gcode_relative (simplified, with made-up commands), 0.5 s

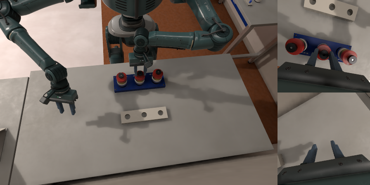R 497 -370 99, 49 -12 -87, -26 -97 -2, 46. L 341 2 125, 23 -1 -97, 0 -100 1, 36. Base. Camera 729 -79 787, -39 8 -92, 13 99 3

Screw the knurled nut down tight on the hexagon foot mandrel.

T2 G91 G1 X0.4 Y0.0 Z-0.8 A0.0 B12.2 C16.4 S35.7
